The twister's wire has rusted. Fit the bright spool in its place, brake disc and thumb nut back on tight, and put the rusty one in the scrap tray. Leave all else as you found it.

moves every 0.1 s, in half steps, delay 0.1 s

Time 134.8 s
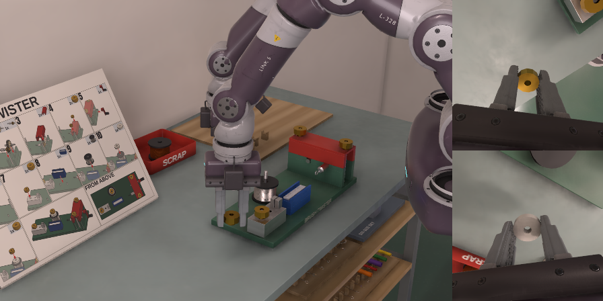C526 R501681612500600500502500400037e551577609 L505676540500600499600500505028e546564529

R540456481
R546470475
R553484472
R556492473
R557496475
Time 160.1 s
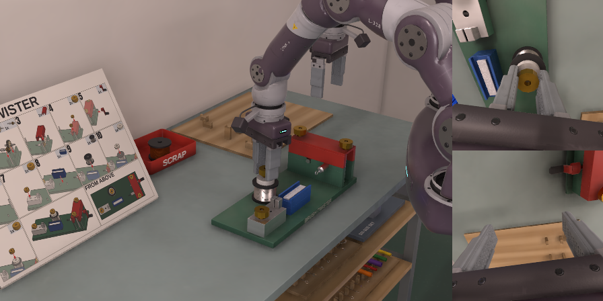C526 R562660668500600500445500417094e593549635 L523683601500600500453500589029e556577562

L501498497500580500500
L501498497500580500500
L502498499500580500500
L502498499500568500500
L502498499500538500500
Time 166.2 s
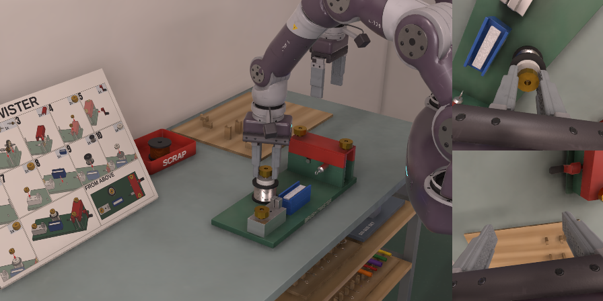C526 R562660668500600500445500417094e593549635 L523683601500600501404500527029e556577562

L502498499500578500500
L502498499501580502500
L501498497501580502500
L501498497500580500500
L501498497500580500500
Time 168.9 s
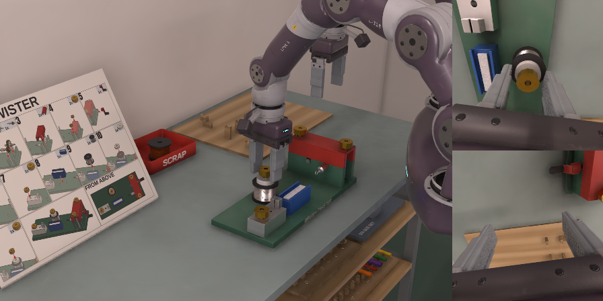C526 R562660668500600500445500417094e593549635 L523683600500600501422500562045e556577562

L502500499500382500500
L501498497500382500500
L499498498502380499500
L501498497502380499500
L501498497500380500500
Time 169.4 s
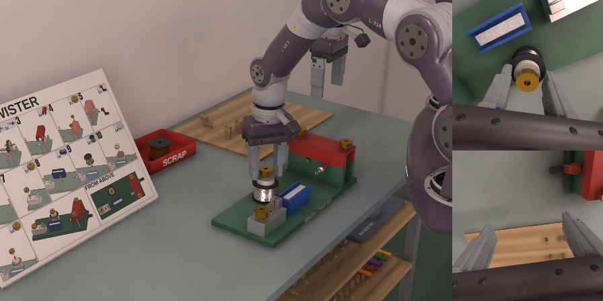C526 R562660668500600500445500417094e593549635 L523683601500600501410500457045e556577562

L502498499500382500500
L502498499500394500500
L501498497500440500500
hold
hold
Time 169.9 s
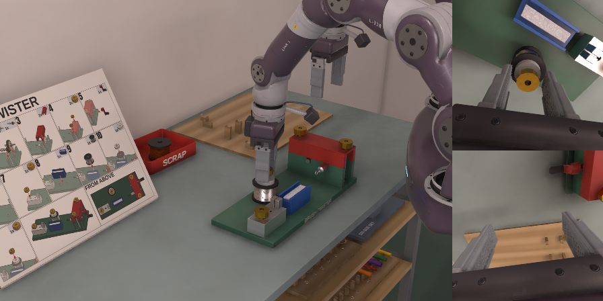C526 R562660668500600500445500417094e593549635 L523683601499600500471500404045e556577562

hold
hold
L502498499500500500496
hold
L501498497500500500496
hold
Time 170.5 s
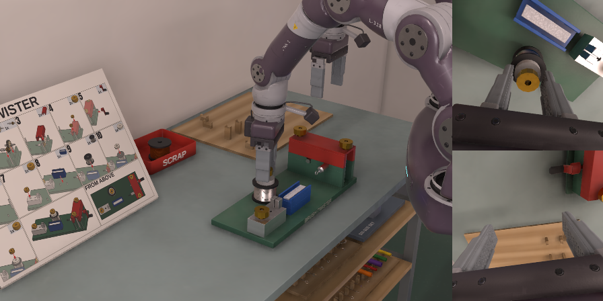C526 R562660668500600500445500417094e593549635 L523683601499600500471500404041e556577562

L501498497500500500496
hold
L504498498502500499496
hold
L501498497501500502496
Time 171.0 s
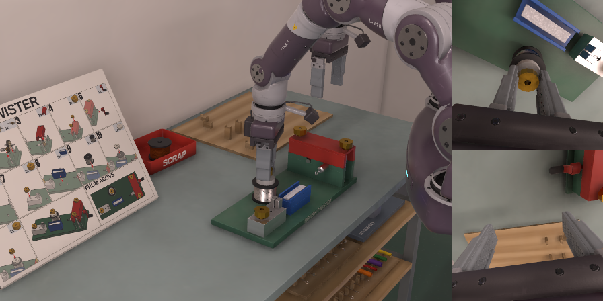C526 R562660668500600500445500417094e593549635 L523683601500600500471500404029e556577562

hold
L501500497500500500500
hold
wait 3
L501498497500510500500
L501498497500540500500
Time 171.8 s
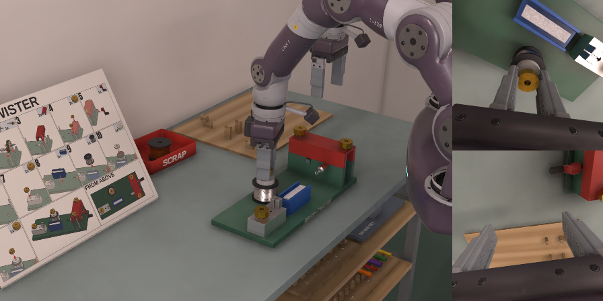C526 R562660668500600500445500417094e593549635 L523683601499600501471500404029e556577562

L501498497500566500500
L501498497500578500500
L502498499500580500500
L502498499500578500500
L502498499500580500500
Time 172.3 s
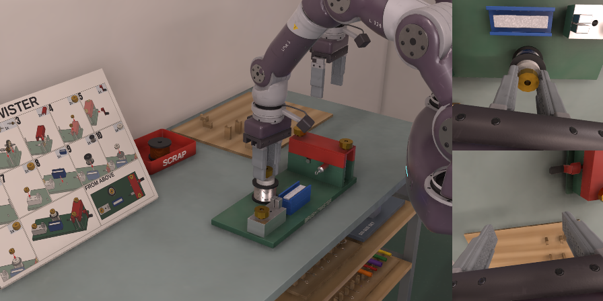C526 R562660668500600500445500417094e593549635 L523683601500600501424500435029e556577562

L501498497500580500500
L501498497500578500500
L501498497501578502500
L501498497501580502500
L501498497500580500500
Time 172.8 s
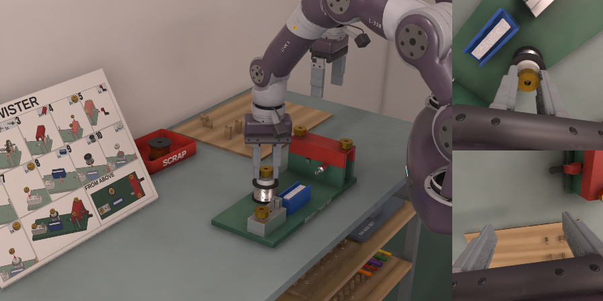C526 R562660668500600500445500417094e593549635 L523683601500600501400500504029e556577562

L501498497498580501500
L501498497499580503500
L501498497501580502500
L502498499500580500500
L501498497500580500500
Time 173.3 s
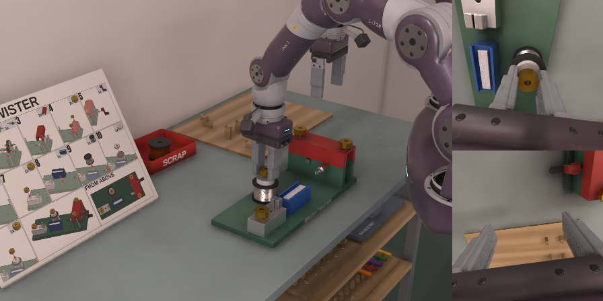C526 R562660668500600500445500417094e593549635 L523683601501600501430500571029e556577562

L502498499501578502500
L501498497501578502500
L502498499500580500500
L501498497500580500500
L501498497500570500500
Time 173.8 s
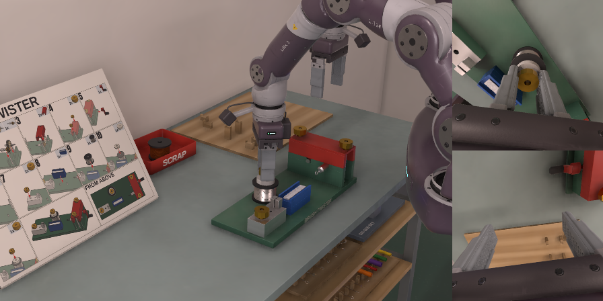C526 R562660668500600500445500417094e593549635 L523683601500600500497500600029e556577562

L501498497500540500500
hold
hold
L501498497500500500516
hold
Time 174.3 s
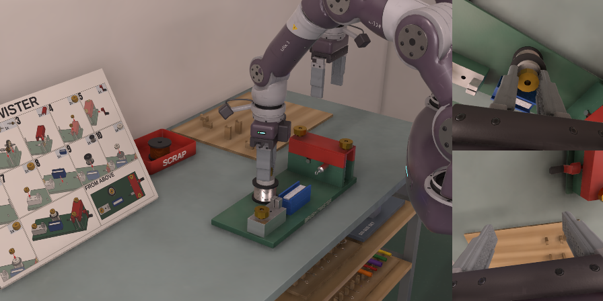C526 R562660668500600500445500417094e593549635 L523683601500600500530500596029e556578562

hold
hold
hold
L502498499500486500500
L502498499500440500500
L501498497500398500500
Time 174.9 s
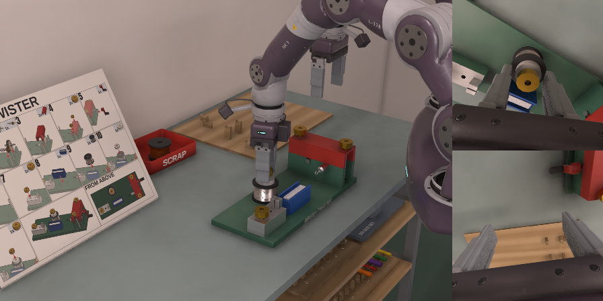C526 R562660668500600500445500417094e593549635 L523683600501600500526500597045e556578562

L501498497500382500500
L504498498500380500500
L504498498500382500500
L501498497500382500500
L499500498500380500500
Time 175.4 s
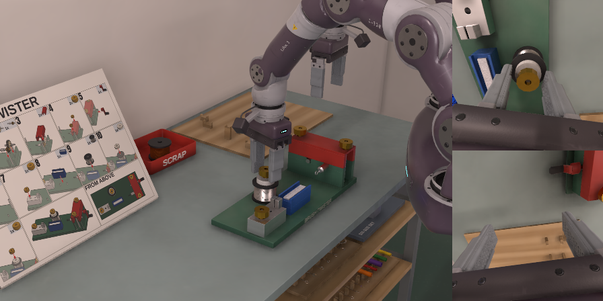C526 R562660668500600500445500417094e593549635 L523683601501600500430500571045e556577562

L501500497500378500500
L501498497500380500500
L502496499500380500500
L502498499500380500500
L501498497502380499500
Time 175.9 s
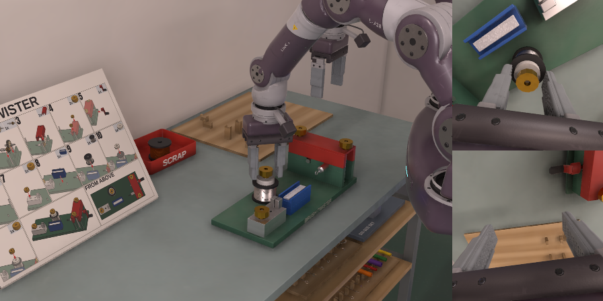C526 R562660668500600500445500417094e593549635 L523683601500600501405500468045e556577562

L501498497502380499500
L501498497500394500500
L502500499500440500500
hold
L501498497500498500500
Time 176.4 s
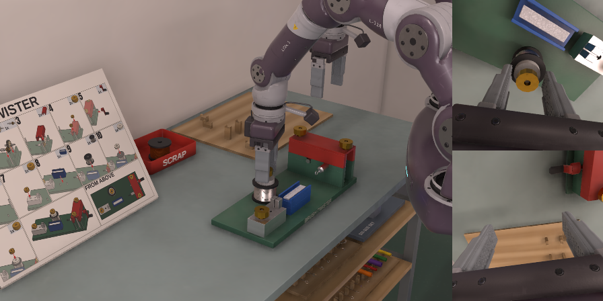C526 R562660668500600500445500417094e593549635 L523683601500600501470500405045e556577562

hold
hold
L502498499501502502496
hold
L501498497500500500496
hold
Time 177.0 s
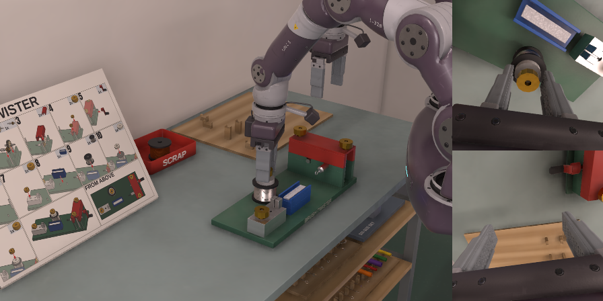C526 R562660668500600500445500417094e593549635 L523683601499600501470500405041e556577562

L501498497500500500496
hold
L502498499500500500496
hold
L501498497500500500496
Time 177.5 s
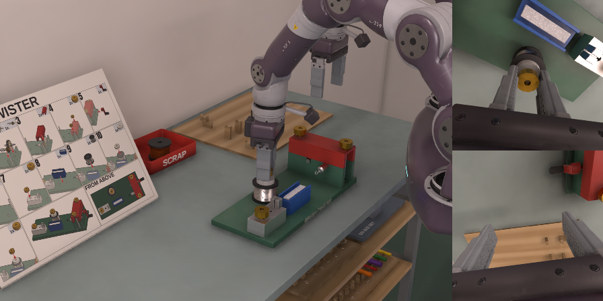C526 R562660668500600500445500417094e593549635 L523683601499600500470500405029e556577562

hold
L501498497502500499496
hold
hold
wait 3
L502498499500510500500
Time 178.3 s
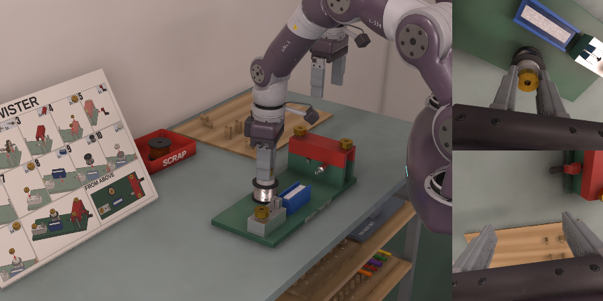C526 R562660668500600500445500417094e593549635 L523683601500600501470500405029e556577562

L502498499501540502500
L502498499501566502500
L501498497500578500500
L501498497500580500500
L501498497500580500500
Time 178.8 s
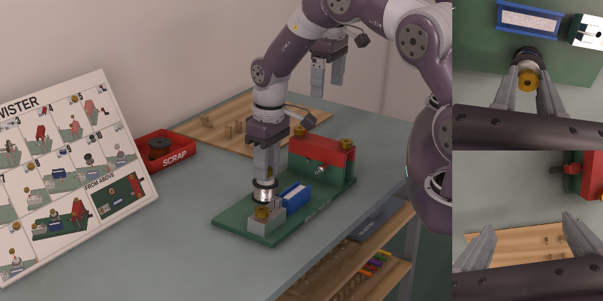C526 R562660668500600500445500417094e593549635 L523683601500600501434500425029e556577562

L502498499500578500500
L502498499500580500500
L502498499500580500500
L502498499500580500500
L501498497500580500500
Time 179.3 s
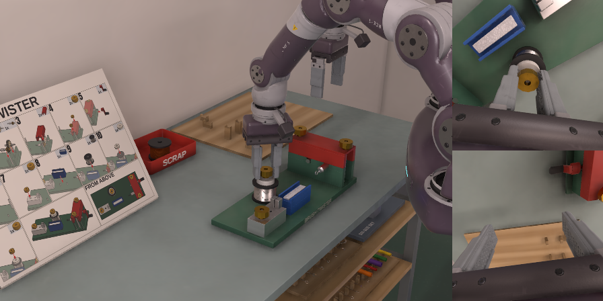C526 R562660668500600500445500417094e593549635 L523683601500600501401500490029e556577562

L501498497501578502500
L501498497501580502500
L501498497500580500500
L502498499500580500500
L502498499501580502500
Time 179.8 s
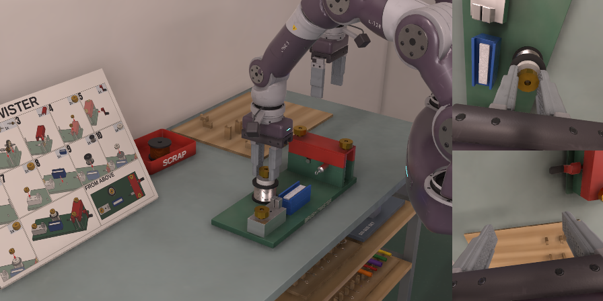C526 R562660668500600500445500417094e593549635 L523683601501600501420500560029e556577562

L501498497501578502500
L501498497501580502500
L501498497501580502500
L501498497500580500500
L501498497500580500500
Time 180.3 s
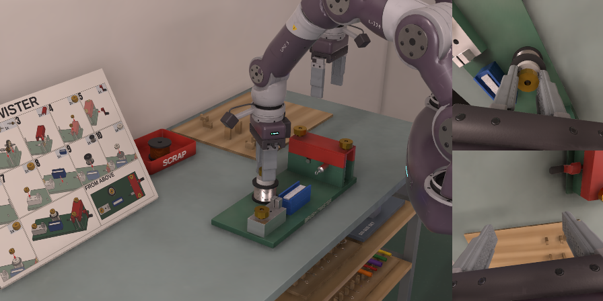C526 R562660668500600500445500417094e593549635 L523683601501600500482500598029e556578562

L502498499500568500500
L502498499501540502500
hold
L501498497500502500500
hold
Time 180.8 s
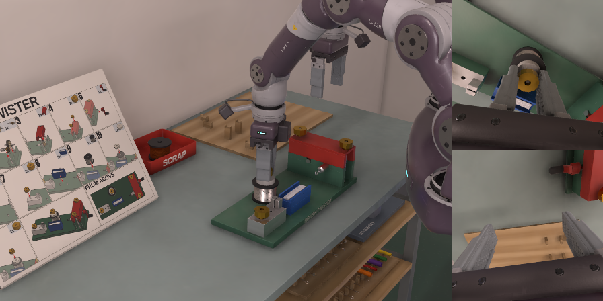C526 R562660668500600500445500417094e593549635 L523683601500600500530500595029e556578562

hold
L501498497500500500516
hold
hold
hold
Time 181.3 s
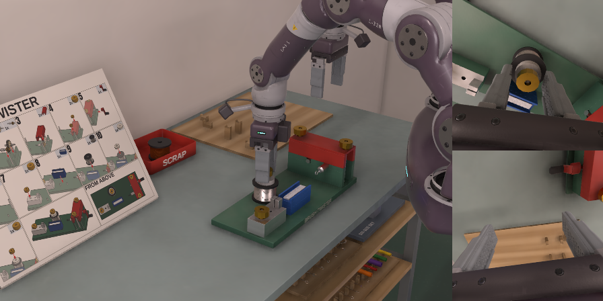C526 R562660668500600500445500417094e593549635 L523683600500600500530500595045e556578562

hold
L502498499500486500500
L502498499500440500500
L501498497500400500500
L503498496500384500500
L503498496500382500500
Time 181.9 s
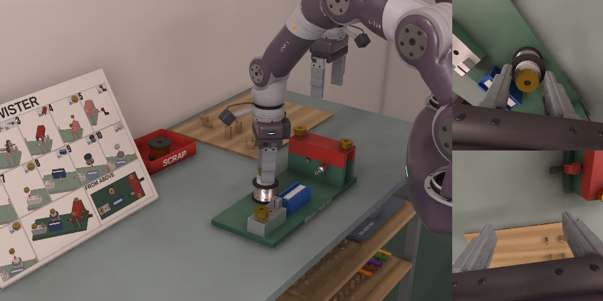C526 R562660668500600500445500417094e593549635 L523683600501600500479500598045e556578562

L502498499500380500500
L500498500500378500500
L501500497500382500500
L501500497500380500500
L501498497500380500500
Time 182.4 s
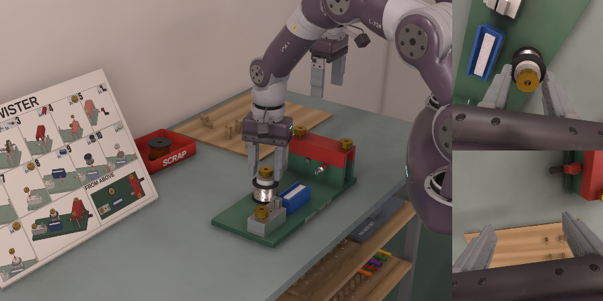C526 R562660668500600500445500417094e593549635 L523683600500600500403500524045e556578562

L502496499500380500500
L502498499502382499500
L501498497502380499500
L501498497500380500500
L501498497500396500500
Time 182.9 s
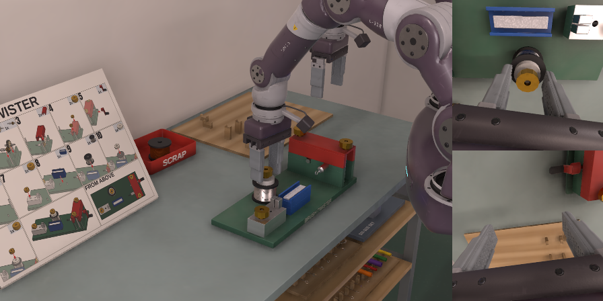C526 R562660668500600500445500417094e593549635 L523683600500600501437501422045e556577562

L502498499500440500500
L501498497500480500500
hold
hold
L500498500
hold
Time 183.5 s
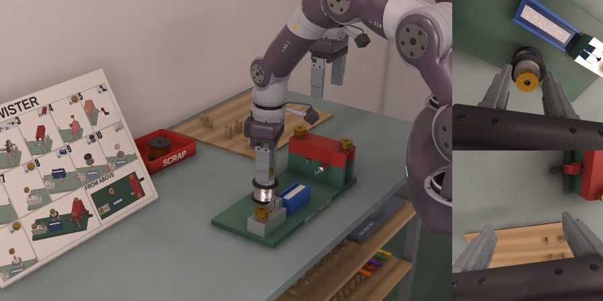C526 R562660668500600500445500417094e593549635 L523683600500600500470500405045e556577562

hold
L503498496500500500496
hold
L501498497500500500496
hold
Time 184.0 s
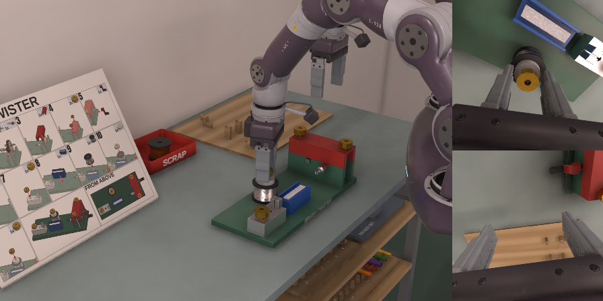C526 R562660668500600500445500417094e593549635 L523683601500600500470500405041e556577562

L501500497501500502496
hold
L502498499500500500496
hold
L501498497502500499496
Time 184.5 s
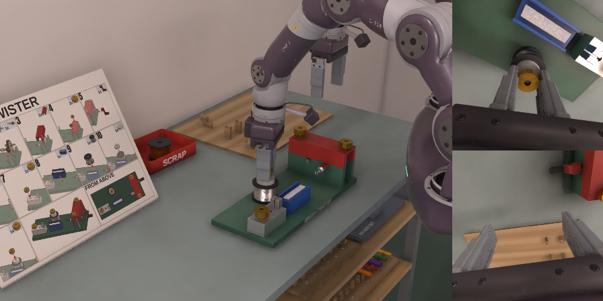C526 R562660668500600500445500417094e593549635 L523683601499600500470500405029e556577562

hold
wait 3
L502498499500500500500
hold
hold
hold
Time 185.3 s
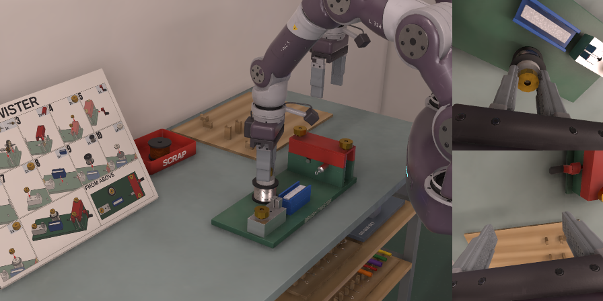C526 R562660668500600500445500417094e593549635 L523683601500600501470500405029e556577562

L501498497500510500500
L501498497500540500500
L501498497500568500500
L501498497501578502500
L501498497501578502500
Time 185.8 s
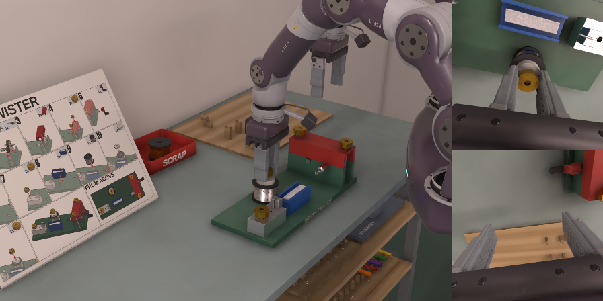C526 R562660668500600500445500417094e593549635 L523683601500600501439500421029e556577562

L502498499500580500500
L502498499498580501500
L501498497500578500500
L501498497500578500500
L501498497501580502500
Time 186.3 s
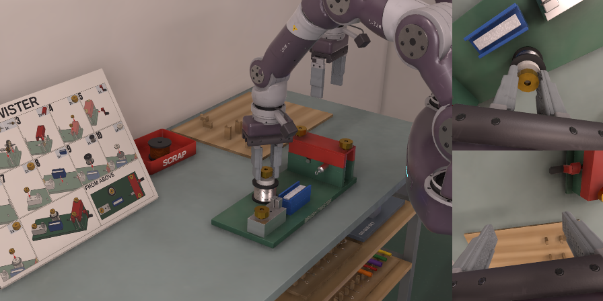C526 R562660668500600500445500417094e593549635 L523683601500600501401500483029e556578562

L502498499501580502500
L502498499500580500500
L502498499500580500500
L501498497501580502500
L501498497501580502500
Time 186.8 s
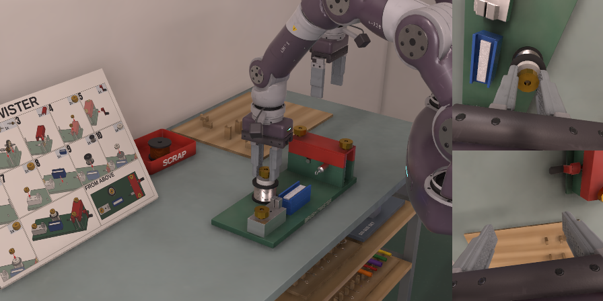C526 R562660668500600500445500417094e593549635 L523684601501600501416500555029e556578562

L501498497501578502500
L501498497501578502500
L501498497501580502500
L501498497501580502500
L501498497500580500500
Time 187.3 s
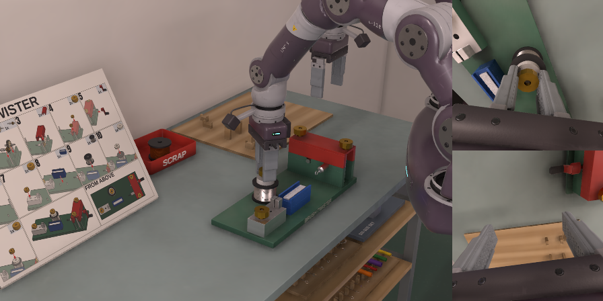C526 R562660668500600500445500417094e593549635 L523684601501600500475500597029e556578562

L501498497500580500500
L501498497501570502500
L501498497501540502500
L501498497500514500500
L501498497500502500500
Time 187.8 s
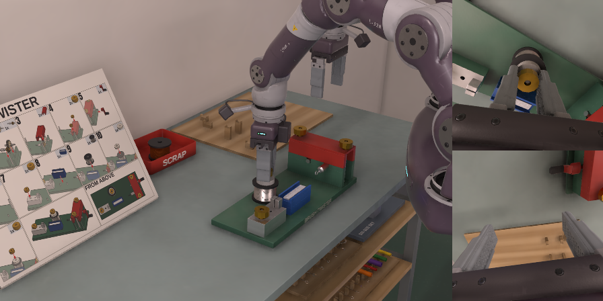C526 R562660668500600500445500417094e593549635 L523684601500600500530500595029e556578562

hold
L501498497500500500516
hold
hold
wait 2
L502498499500486500500
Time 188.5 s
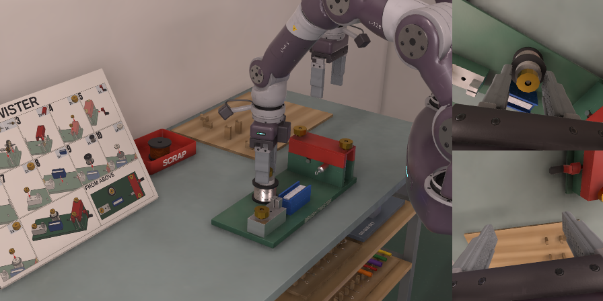C526 R562660668500600500445500417094e593549635 L523684600500600500530500595045e556578562

L502498499500440500500
L502498499500400500500
L501498497500384500500
L501498497500380500500
L503498496500380500500
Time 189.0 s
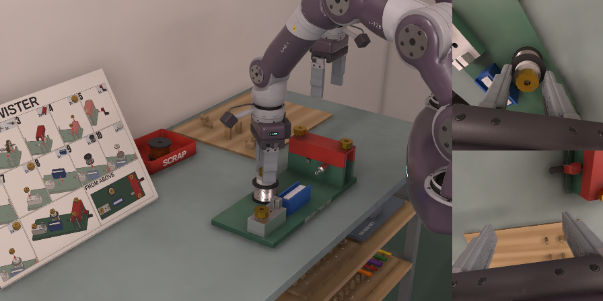C526 R562660668500600500445500417094e593549635 L523684601500600500469500595045e556578562

L503498496500380500500
L502498499500380500500
L500498500500378500500
L499500498500380500500
L501500497500380500500
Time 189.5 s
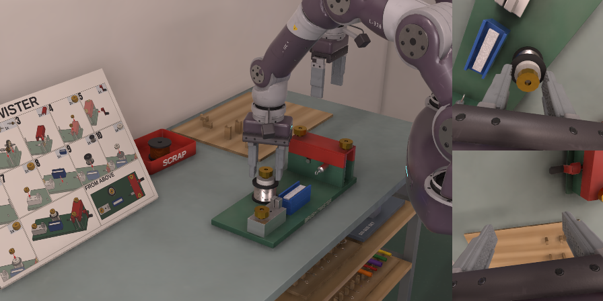C526 R562660668500600500445500417094e593549635 L523683601500600500401500513045e556578562

L501498497500382500500
L501498497502380499500
L501498497502382499500
L504498498500394500500
L502498499500440500500
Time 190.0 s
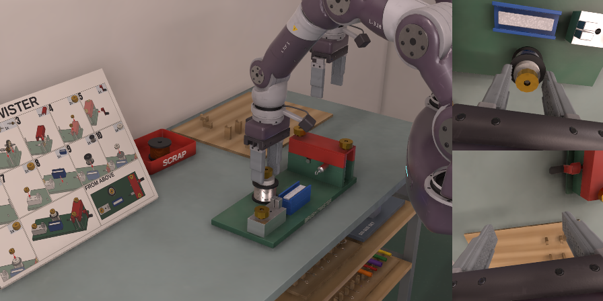C526 R562660668500600500445500417094e593549635 L523684600500600501446500416045e556578562

hold
hold
hold
hold
L502498499500500500496
hold
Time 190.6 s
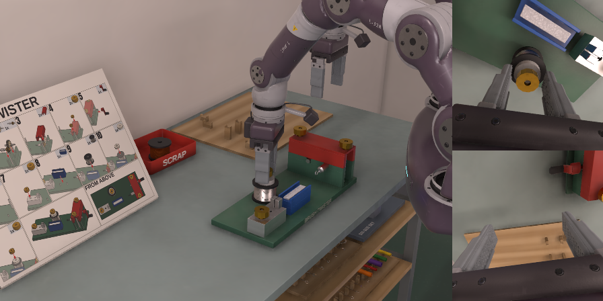C526 R562660668500600500445500417094e593549635 L523684601500600500469500405045e556578562

L501498497501500502496
hold
L501498497500500500496
hold
L502498499500500500496
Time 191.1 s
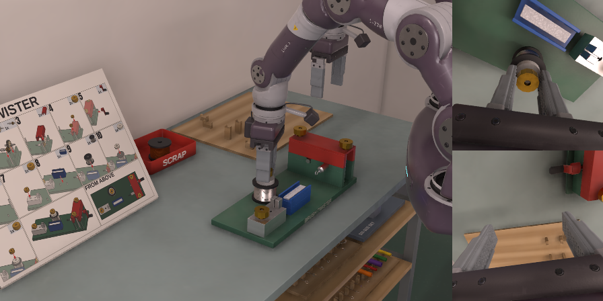C526 R562660668500600500445500417094e593549635 L523684601499600500470500405033e556578562

hold
L502498499500500500496
hold
hold
hold
L501498497
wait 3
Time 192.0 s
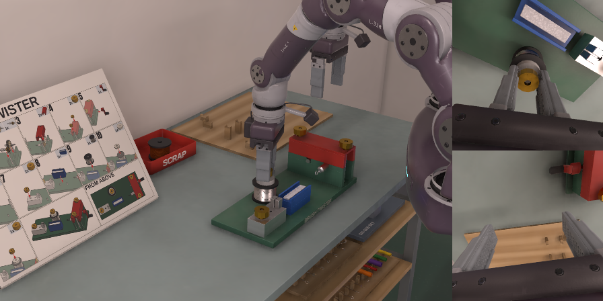C526 R562660668500600500445500417094e593549635 L523684601499600500470500405029e556578562

L501498497500510500500
L502498499500540500500
L502498499500566500500
L502498499500578500500
L504498498500580500500
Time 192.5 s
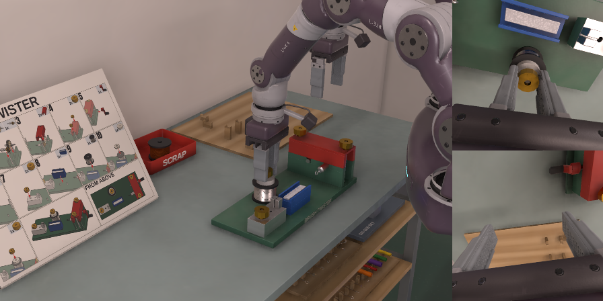C526 R562660668500600500445500417094e593549635 L523684601500600500440500420029e556578562

L503498496500580500500
L503498496500580500500
L503498496500580500500
L503498496500580500500
L502498499500580500500
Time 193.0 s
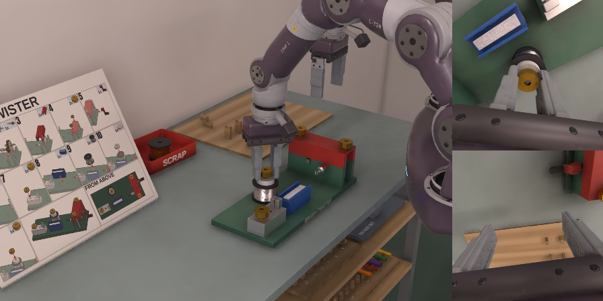C526 R562660668500600500445500417094e593549635 L523684601500600501401500483029e556578562

L502498499500580500500
L502498499500580500500
L501498497500580500500
L501498497501578502500
L501498497501580502500
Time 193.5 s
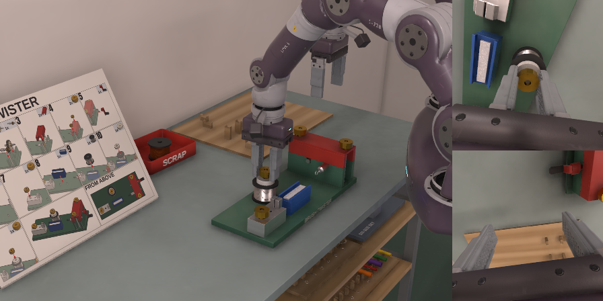C526 R562660668500600500445500417094e593549635 L523684601500600500416500555029e556578562

L501498497500580500500
L501498497500578500500
L501498497500580500500
L501498497500580500500
L501498497500580500500
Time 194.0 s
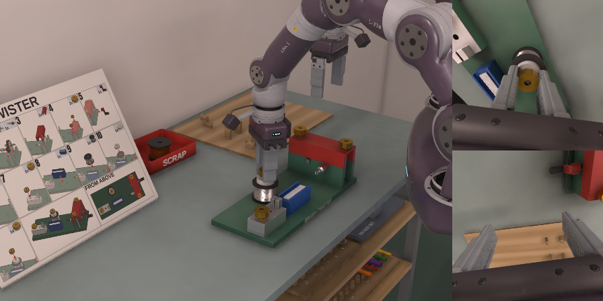C526 R562660668500600500445500417094e593549635 L523684601501600500476500597029e556578562

L501498497500578500500
L501498497500570500500
L501498497500540500500
hold
hold
